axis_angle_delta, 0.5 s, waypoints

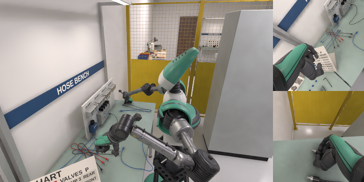R 527 -660 -5, 32 -19 -93, -51 -86 0, 8, tips 17 29 105, 18 59 107, 7 44 66, -10 41 59, -21 40 53. L 290 483 380, 0 0 -100, -91 42 0, 10, tips 17 -29 107, 18 -65 108, 6 -44 74, -10 -40 66, -21 -39 60. Base. Camera 77 950 886, 18 -90 -40, -98 -20 -1

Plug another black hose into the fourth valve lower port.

right position: 0.0 0.0 0.0; rotation: -0.28 0.31 0.91 0.1; gripper: 1.2; thumb: 0.0 0.0 0.2; index: -0.1 0.9 0.1; middle: -0.1 -0.1 0.8; ring: 0.0 -0.1 0.7; little: 0.0 -0.1 0.5
left position: 0.0 -0.1 0.0; rotation: 0.94 0.34 0.00 0.4; gripper: 1.0; thumb: 0.0 0.0 -0.1; index: 0.0 0.0 0.0; middle: 0.0 0.0 0.0; ring: -0.1 0.0 0.0; little: 0.0 -0.1 0.0
base: 0.0 0.0 0.0
